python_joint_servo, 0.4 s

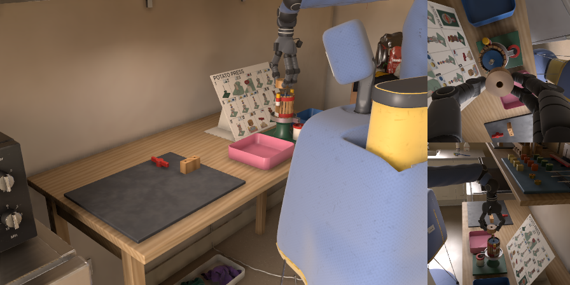R joints 156 28 -127 110 -71 52 -19, 627 -155 264, 1 1 -100, -100 -1 -1, 47, tips 0 -35 176, 15 35 178, -15 34 178. Torso joints 395. Base. Camera -702 816 645, 83 -41 -37, -45 -90 0
arm.servo_j([2.722, 0.490, -2.219, 1.920, -1.247, 0.900, -0.335])
arm.gripper.move(0.047)
arm.move_thumb(0.000, -0.035, 0.176)
arm.move_index(0.015, 0.035, 0.178)
arm.move_middle(-0.015, 0.034, 0.178)
torso.move(0.395)
base.move(0.000, 0.000, 0.000)

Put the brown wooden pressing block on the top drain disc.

arm.servo_j([2.723, 0.488, -2.223, 1.917, -1.250, 0.895, -0.343])
arm.gripper.move(0.033)
arm.move_thumb(0.000, -0.028, 0.175)
arm.move_index(0.015, 0.029, 0.177)
arm.move_middle(-0.015, 0.028, 0.176)
